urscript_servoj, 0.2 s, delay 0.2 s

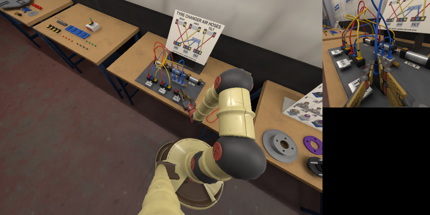R joints 0 11 65 107 153 81 -3, 563 125 76, 87 45 -20, 47 -88 3, 12. Torso joints 246. Base. Camera 37 203 855, 41 7 -91, 18 -98 0
servoj([0.0043, 0.1898, 1.1403, 1.8675, 2.6619, 1.4207, -0.0569])
rq_move(232)
set_torso([0.246])
set_base([0.000, 0.000, 0.0000])

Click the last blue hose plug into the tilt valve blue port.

servoj([0.0020, 0.1902, 1.1417, 1.8681, 2.6647, 1.4214, -0.0586])
rq_move(203)
